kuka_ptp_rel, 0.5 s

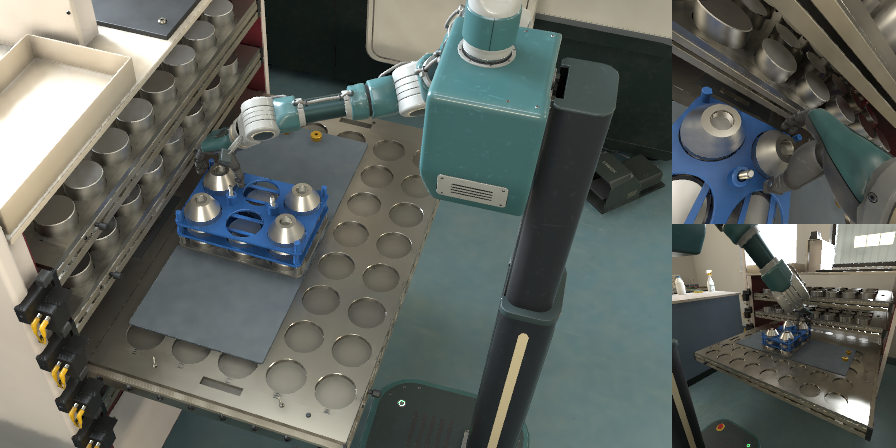R joints 23 30 -38 81 9 -58 47, 592 -209 120, 1 -3 -100, 98 -20 2, 85, tips 15 -4 125, 24 97 125, 6 97 125, -10 40 66, -21 39 59. Torso joints 814. Base. Camera -23 999 1394, 19 -66 -73, -96 -29 1

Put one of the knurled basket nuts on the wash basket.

PTP_REL {A1 -3.09, A2 8.04, A3 5.37, A4 4.49, A5 3.85, A6 -1.44, A7 2.56}
GRIP(53.6)
SET_thumb({thumb_x 0.1, thumb_y 15.2, thumb_z 0.1})
SET_index({index_x -0.7, index_y -18.8, index_z 0.1})
SET_middle({middle_x 0.0, middle_y -20.2, middle_z 0.0})
